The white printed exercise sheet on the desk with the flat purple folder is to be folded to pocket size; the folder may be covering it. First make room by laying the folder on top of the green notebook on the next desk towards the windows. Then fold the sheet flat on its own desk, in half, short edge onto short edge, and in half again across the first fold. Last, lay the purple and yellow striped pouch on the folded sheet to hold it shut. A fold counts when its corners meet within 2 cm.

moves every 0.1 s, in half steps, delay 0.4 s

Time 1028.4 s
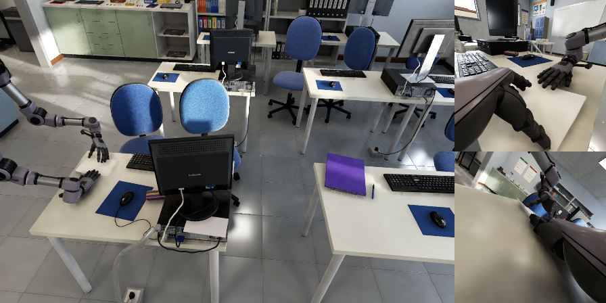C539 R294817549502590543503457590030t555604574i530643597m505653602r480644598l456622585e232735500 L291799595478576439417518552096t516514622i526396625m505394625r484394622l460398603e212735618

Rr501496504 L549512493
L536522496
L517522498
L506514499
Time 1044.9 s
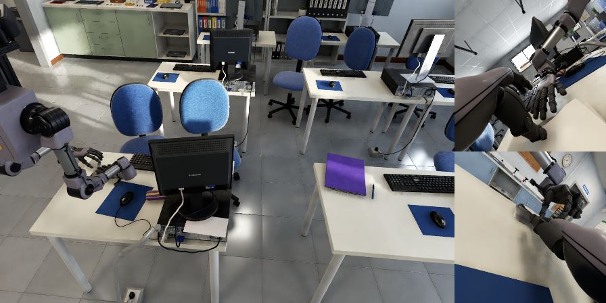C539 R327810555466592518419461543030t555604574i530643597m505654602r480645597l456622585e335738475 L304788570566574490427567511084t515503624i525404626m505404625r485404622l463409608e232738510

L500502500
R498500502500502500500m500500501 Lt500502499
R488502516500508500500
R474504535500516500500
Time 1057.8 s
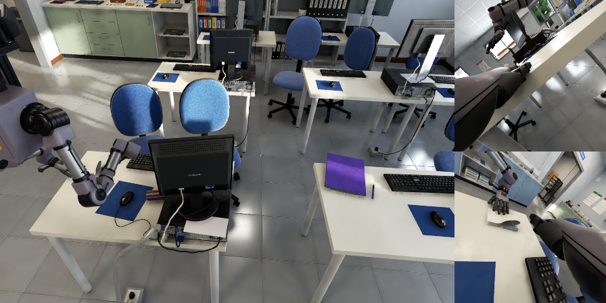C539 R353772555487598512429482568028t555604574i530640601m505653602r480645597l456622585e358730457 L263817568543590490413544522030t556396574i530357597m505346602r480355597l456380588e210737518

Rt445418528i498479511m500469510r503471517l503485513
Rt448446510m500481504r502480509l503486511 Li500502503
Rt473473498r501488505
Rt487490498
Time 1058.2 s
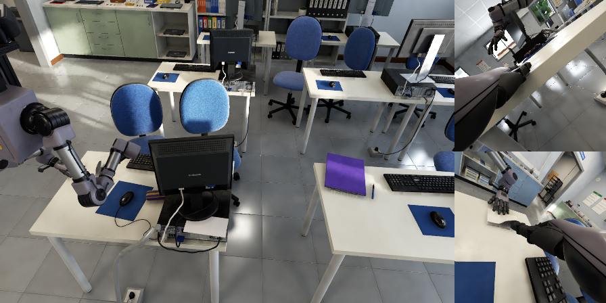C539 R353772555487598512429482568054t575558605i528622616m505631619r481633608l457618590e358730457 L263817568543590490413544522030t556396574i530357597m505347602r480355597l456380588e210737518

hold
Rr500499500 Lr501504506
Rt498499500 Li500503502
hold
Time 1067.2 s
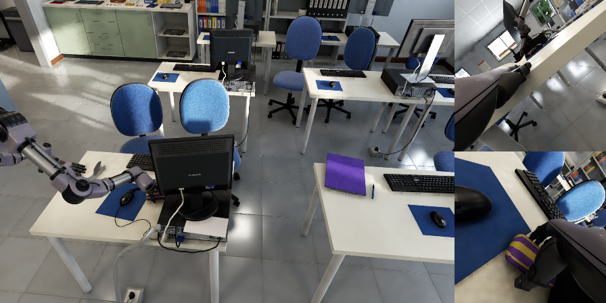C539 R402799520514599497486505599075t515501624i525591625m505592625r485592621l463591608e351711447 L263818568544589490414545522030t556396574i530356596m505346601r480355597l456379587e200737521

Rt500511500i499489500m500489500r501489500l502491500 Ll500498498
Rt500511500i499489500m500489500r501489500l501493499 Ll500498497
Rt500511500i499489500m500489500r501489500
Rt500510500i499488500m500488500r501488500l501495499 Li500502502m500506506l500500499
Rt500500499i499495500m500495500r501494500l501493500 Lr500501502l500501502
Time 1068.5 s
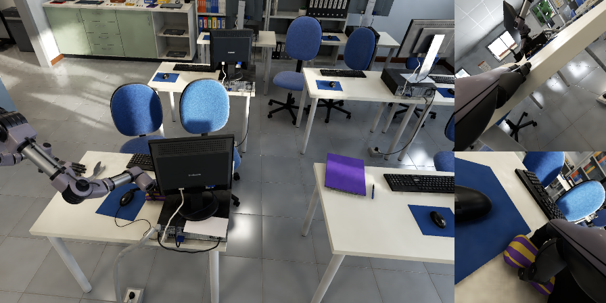C539 R402799520514599497486505599036t516519624i522569625m505571625r487570623l468567610e351711447 L263818569545589490414546522030t556396574i530357596m505346602r480355597l456378585e200737521

Rt500515497m500495499l500498500
R498488500i499492499m500495499r500495499
R496464499t500516496i499492498m500495499r500495499l501497500 Ll500499499
R492446500i499492498m500495499r501494499
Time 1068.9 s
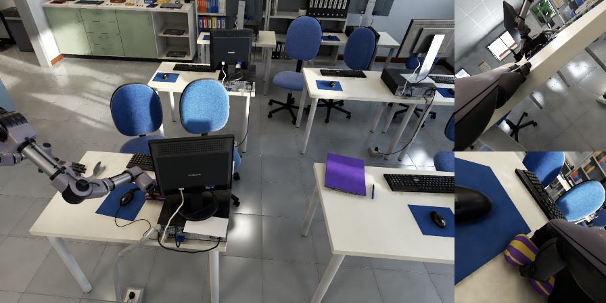C539 R402799520514599497486505599029t516523624i522566624m505568625r487567622l468565610e351711447 L263817569545589490414546522030t556396574i530357596m505347602r480355598l455377584e200737521

R487442501t500516496i499492498m500495499 Li500502503
R470442507 Lr500502501l500499498
R447442517l500499500
R428448527500498502500i499492498m500495499r500495499l500498500
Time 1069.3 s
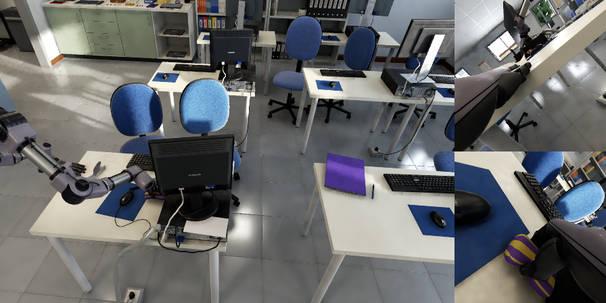C539 R402797520514599497486505599026t516524624i522564625m505566625r488565622l469563610e353708444 L262817569545589490414546522030t556396574i530357596m505346602r480355598l456379587e200737521

R419458531502492502500t500516496 Ll500499499
R419472533502484502500
R422484536503474505500 Lr500501502l500498498
R422490538504468509500r500495499l500498500 Ll500498498
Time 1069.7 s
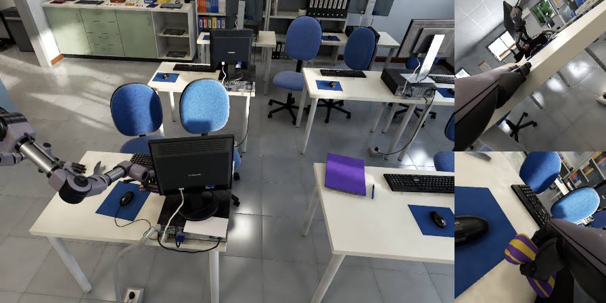C539 R395783522515599496486506599023t516526624i522563625m505564625r488563622l469562610e358697436 L263817568545589490414546522030t556396574i530357597m505347602r480356597l456378586e200737522

R424494538504466509500t500515497
R421496539505464507500t500514497 Li500502502
R421496541503464507500t500513497
R423496540502466509500t500512497i499494499
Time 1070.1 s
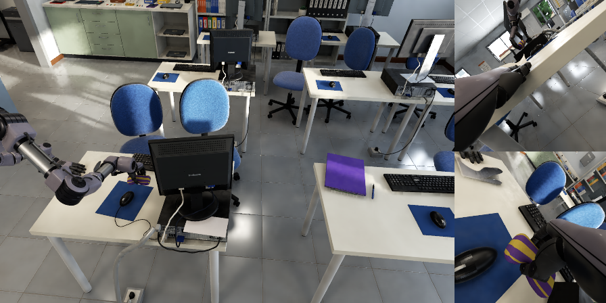C539 R379776528514599498478505597022t516526624i522562625m505563625r488562623l469560610e356697434 L263817568545589490414546522030t556396574i530357597m505347602r480356597l456378585e200737522

R423496540504466509500t500511498
R423496540505464507500t499510498i500495499m500497499
R421496541503464507500t499510498l500499499
R423496540503466507500t499509499i500495499
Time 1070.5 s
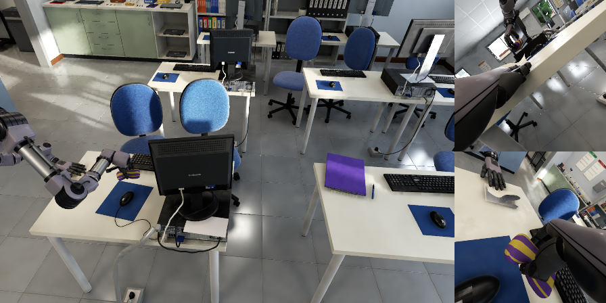C539 R360775537508600504450500587022t516526624i522562625m505563625r488562623l469559610e349709439 L263817568545589490414546522030t556396574i530357597m505346602r480356598l456377585e200737521

R423496542502466509500t499508499i500496499r500497499l500499500 Lr500501501
R423496540502466509500t499508499m500498500
R423496540505466507500t499509498i500496499
R421496539503466507500t499508498i500497499l500498500
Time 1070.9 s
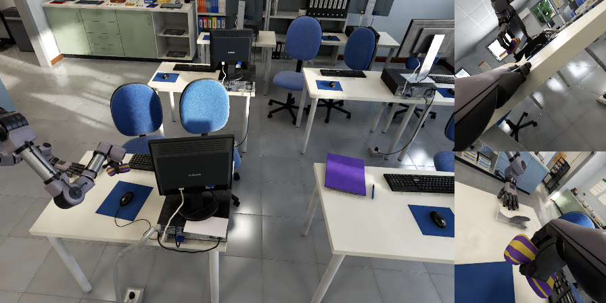C539 R343774546501600508430495571024t516524625i522563625m505563625r488561623l469559610e338723450 L263817569545589490414546522030t556396574i530357597m505346602r480356598l456377585e200737521

R421496541503464507500 Li500501502
R425498540503466507500t499508499
R430502535503470507500t500512498i500495499m500497499 Lm500507507
R436508528501478504500t500516497i499493498m500496498 Li500501501
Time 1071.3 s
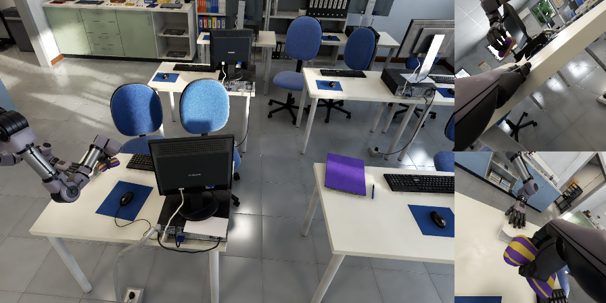C539 R326773554493599510415489551027t516521625i522563626m505563626r488561623l470559610e323733465 L263817569545589490414546522030t556396574i530357597m505346602r480356597l456377585e200737521

R441512524500490502500t500517497r500496499 Li500500499
R444518520m500496499
R448522519 Li500502502
R460518513
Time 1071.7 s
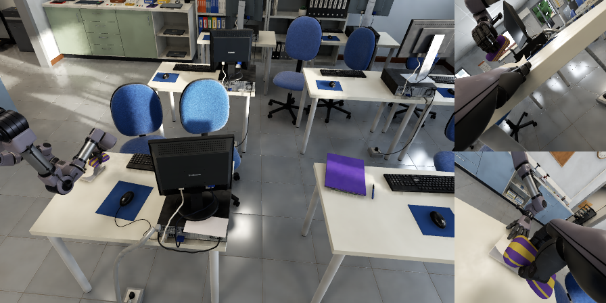C539 R309773562486598510405483527029t516519625i522564626m505563626r488561623l470558610e307737482 L263817569545589490414546522030t556396574i530356597m505346602r480356597l456377585e200737521

R480508506t500512498i500495499
Rt500511498m500497499
Rt499510498i500496499
Rt499509498m500498499 Li500502502
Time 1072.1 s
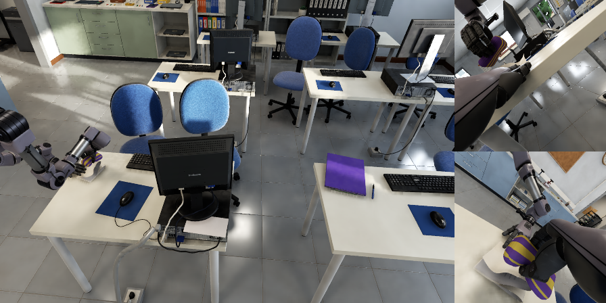C539 R298776566484598509404483523025t516522625i522562625m505563625r488561623l470558610e294737489 L263818569545589491414546522030t556396574i530356596m505347602r480355597l456377585e200737521

Rt499509499i500496499r500497499 Lr500500501
R500504498t499509499
R499520494504504499500t499511498
R500538492506510499500 Lr501500500
R500544490504510499500 Lr500499499
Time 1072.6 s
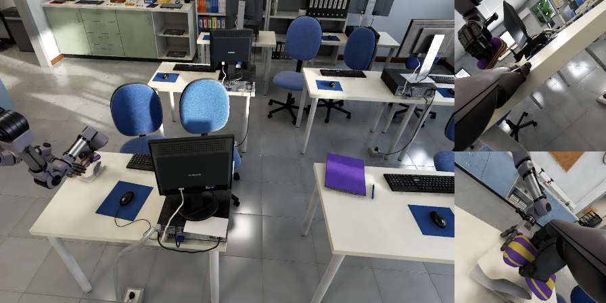C539 R295778568484598509404483523026t516521625i522563626m505562626r488561623l470557610e291737490 L263817569545589490414546522030t556396574i530357597m505347602r480355597l456377585e200737521

R502542492504506499500
R501536496t500512498i500495499m500497499
R500532498500502500500t500513498
R502530500 Lr500500499
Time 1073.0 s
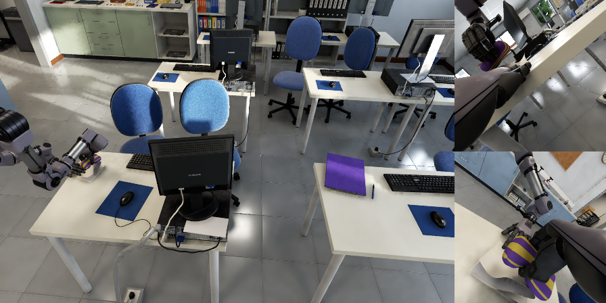C539 R295782567485598511405482526028t516520625i522563626m505563626r488561623l470557610e291737487 L263817569545589490414546522030t556396574i530357597m505347602r480355597l456377585e200737521

R502530498
R502532498
R500530498t499511498
R500518498i500496499
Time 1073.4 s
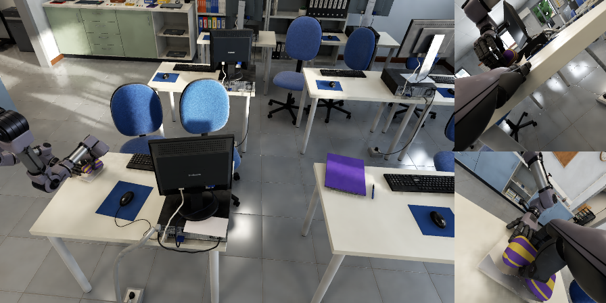C539 R295790566486598513406482529028t516520625i522563626m505563626r488561623l470557610e291738485 L263818569545589490414546522030t556396574i530357597m505347602r480354596l456377585e200737521

Rt499510499
Rm500498499 Lr500499497
Li500502503r500499497
Rt500510498 Lr500499496
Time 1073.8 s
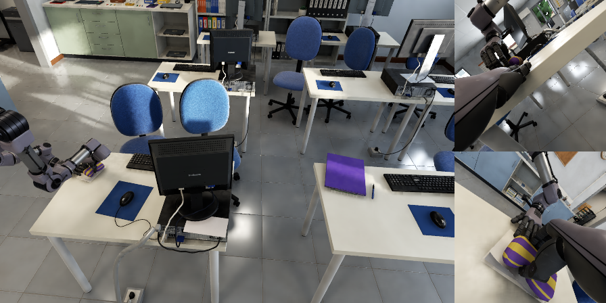C539 R296796566486598513406482529027t516521625i522563626m505563626r488561623l470557610e292738486 L263817569545589490414546522030t556396574i530357597m505347602r480355598l456377585e200737521

hold
Rt500509498i500497499 Li500502502r500498495
Lr500500501
R500500498t500513498i500495499m500497499 Lr500502503
R500498492507502497500t500517497i499492498m500496499r500496499 Lr500502504
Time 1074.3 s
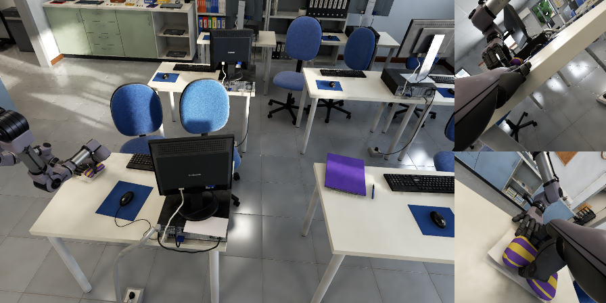C539 R296797566486598513406482529029t516520625i522563626m505563626r488561623l470558610e292738485 L263817569545589490414546522030t556396574i530357597m505347602r480354597l456377585e200737521

R497496485513504495500t500519497i499491498m500495499 Lr500501502
R495502485i499492498m500496499
R496510489504502499500t500514498i500494499 Lr500501502
Rt500511498i500496499
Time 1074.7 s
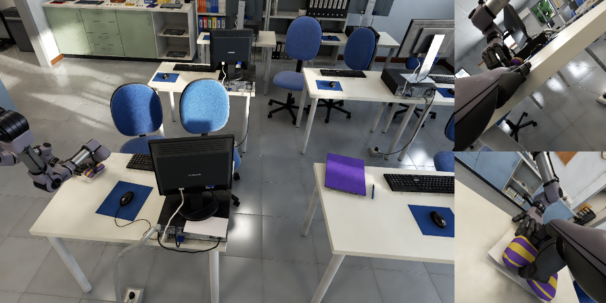C539 R296797566486598513406482529029t516519625i522564626m505563626r488561623l470558610e292738485 L263818569545589490414546522030t556396574i530357597m505347602r480354595l456377585e200737522

R499504496t499509498m500498499 Lr500502502
Rt499509499 Lr500500499
Rt499508499i500496499r500497499 Lr500501500
Lm500506507r500502501
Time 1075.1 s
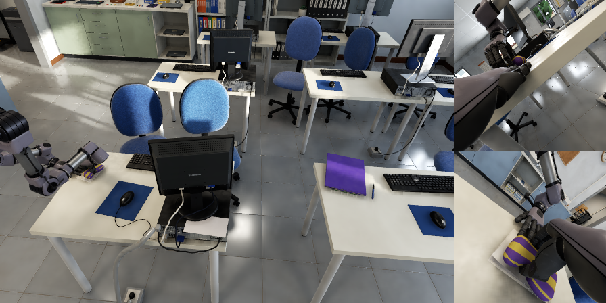C539 R295798564488597520406483530024t516523625i522562626m505562626r488561623l470558610e290738480 L263817569545589490414546522030t556396574i530357597m505347602r480354597l456377585e200737522

Ri500497499 L498504500r500502502
Rt500509498 L494492499
L492478500
Rt499509499 L491470502i500501500r500499500
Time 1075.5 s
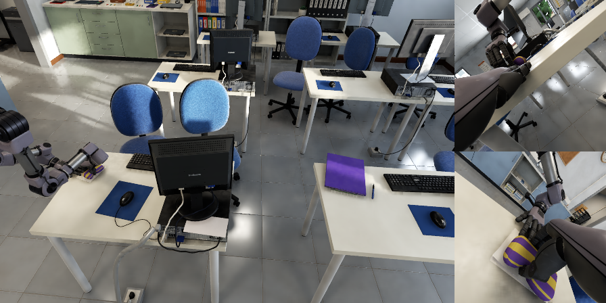C539 R295798563489597521406483530027t516520625i522563626m505562626r488561623l470557610e290738479 L263817569545589490414546522030t556396574i530357597m505347602r480355596l456377585e200737522

Rt499509499 L491466502i500499498m500502502
R502500500t499504499i500503500m500504500r500504500l499506501 L489470504i500498498m500497496
Rt499495500i501515501m500516501r498518500l496518502 L485478505m500495494
Rt499487499i502523500m500523500r498522500l495522501 L482486506m500495494
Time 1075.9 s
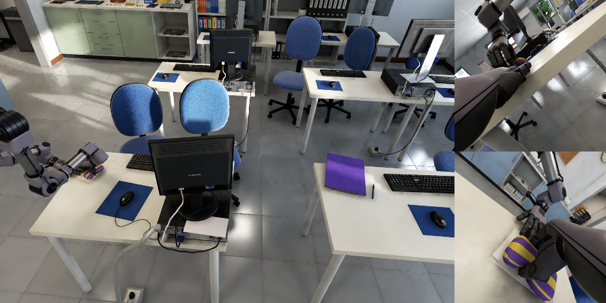C539 R295798563489597520406483530029t516519625i522564626m505562626r488561623l470557610e290738479 L262815569544589491413545522027t556396574i530358599m505350607r480357598l456377585e199737519

Rt500487499i502521499m500518499r498517499l495522498 L480490508
Rt500490499m500514498r499515498l497515497 L480492508
Rt500496500i500504499m500506499r499509499l498509498 L480492506
Rr500504499 L480490506
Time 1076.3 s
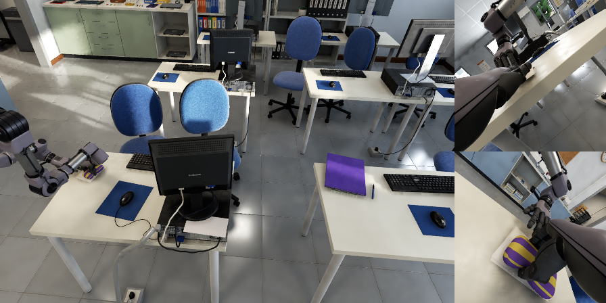C539 R296798563489597520406483530034t515517625i522567626m505566626r488564623l469561611e291738479 L260809569543590491413544522028t556396574i530357597m505351606r480355598l456377585e197738515

Rt500501500 L480490506
L482490506
L484490507
L484490507
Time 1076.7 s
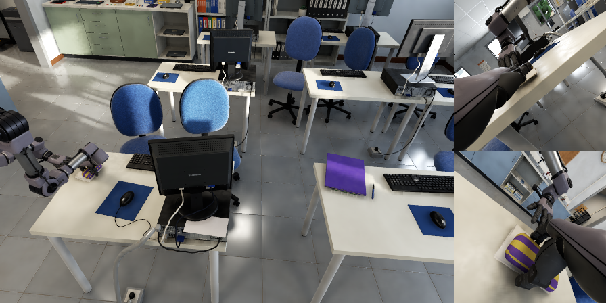C539 R295798563488597520406483530071t515503624i524590626m505589625r486588622l464587609e291738479 L255807571543590491413544522030t556396574i530357597m505347602r480355598l456377585e194738515

L487486505
R500486500 L487480505
R500470500 L485474505
R500456500 L487464505
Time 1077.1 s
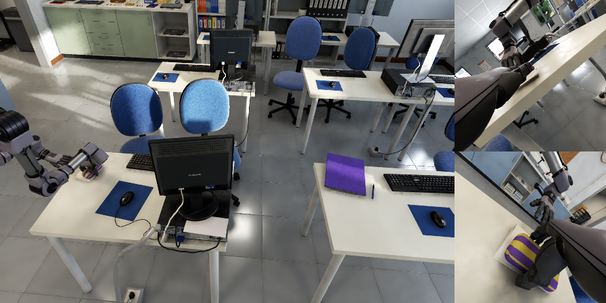C539 R295798563488597520406483530071t515504624i524589625m505590625r485590621l463589609e291738479 L251805572543590491413544522030t556396574i530357597m505347602r480355598l456377585e190738515

R502448500 L491454502
R509442498 L500448502
R518438494 L504446499
R538430488 L511440496
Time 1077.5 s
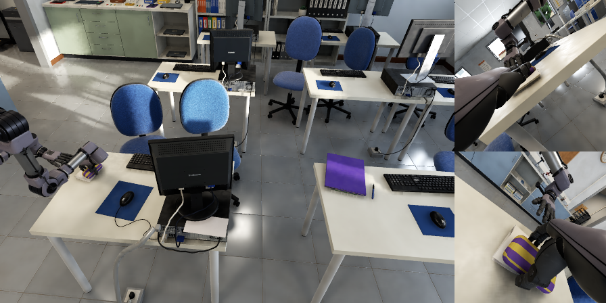C539 R296795563489597521406483530071t515504624i524589625m505590625r485590621l463589609e290738479 L248800573543590491413544522030t556396574i530357597m505347602r480355598l456377585e187738514

R555422482 L515434495
R567418478 L522430493
R565422478 L522434493
R542450485 L513456497
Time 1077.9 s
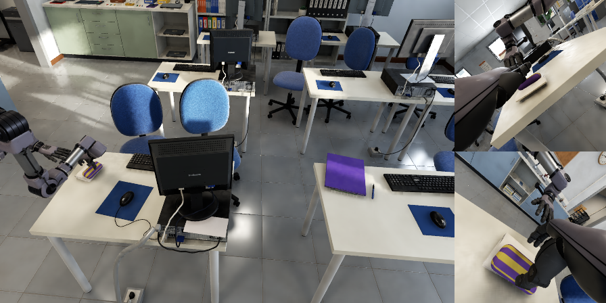C539 R297784563489597521406483530071t515504624i524589625m505590625r485590621l463589609e291738477 L247791574543590491413544522030t556396574i530357597m505347602r480355598l456377585e185738511

R515482495 L504484499
hold
hold
hold
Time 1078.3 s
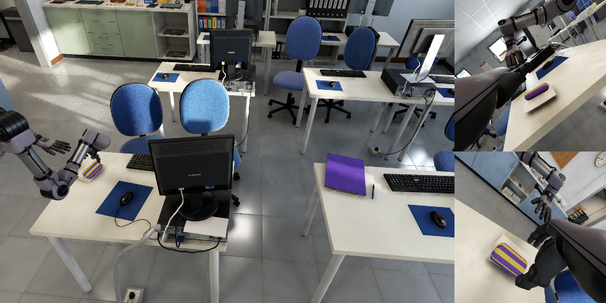C539 R310765558489597521406483530071t515504624i524589625m505590625r485590621l463589609e310737472 L251775572543590491413544522030t556396574i530357597m505347602r480355598l456377585e188738508

R502500500
R502500502
R503500503 L502500502
hold
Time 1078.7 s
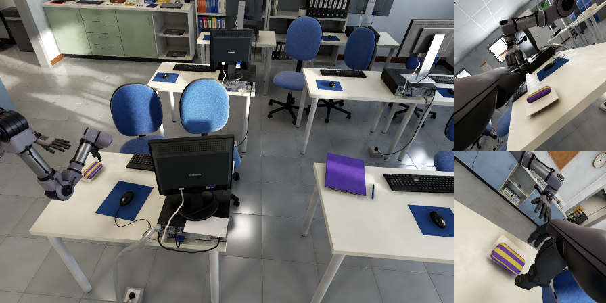C539 R312763558488597520406483530071t515504624i524589625m505590625r485590621l463589609e314736471 L251773572543590491413544522030t556396574i530357597m505347602r480355598l456377585e188738508

hold
hold
hold
hold
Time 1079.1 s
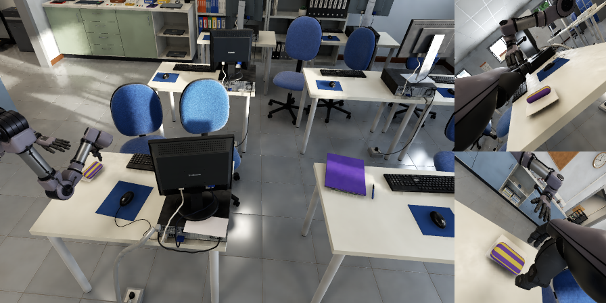C539 R312763558488597520406483530071t515504624i524589625m505590625r485590621l463589609e314736471 L251773572543590491413544522030t556396574i530357597m505347602r480355598l456377585e189738508

hold
hold
hold
hold
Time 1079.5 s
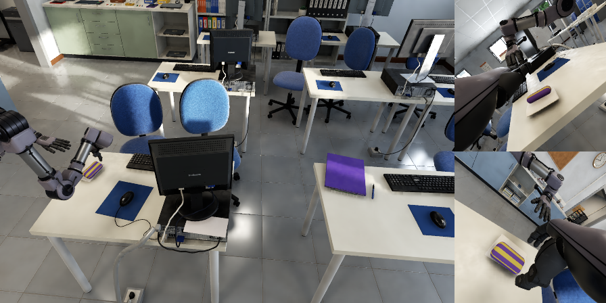C539 R312763558488597520406483530071t515504624i524589625m505590625r485590621l463589609e314736471 L251773572543590491413544522030t556396574i530357597m505347602r480355598l456377585e189738508

hold
hold
hold
hold
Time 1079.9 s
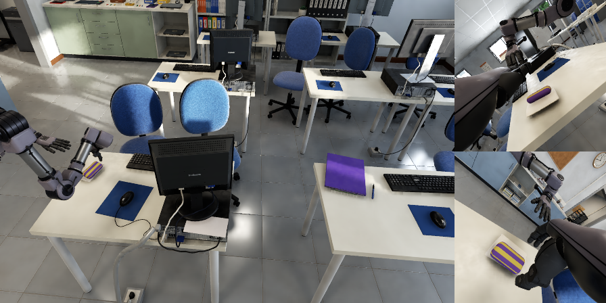C539 R312763558488597520406483530071t515504624i524589625m505590625r485590621l463589609e314736471 L251773572543590491413544522030t556396574i530357597m505347602r480355598l456377585e189738508

hold
